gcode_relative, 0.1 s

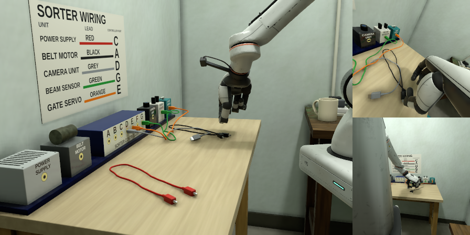R 375 -291 47, 14 -3 -99, -20 -98 0, 12, tips 24 42 155, 25 92 156, 9 60 103, -14 57 92, -30 56 83. Base. Camera 642 814 303, -10 -97 -20, -99 10 -3

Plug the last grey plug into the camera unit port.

G91 G1 X8.6 Y3.2 Z2.7 A0.4 B-0.1 C3.5 S13.3
M100 (middle) -0.2 0.9 1.6
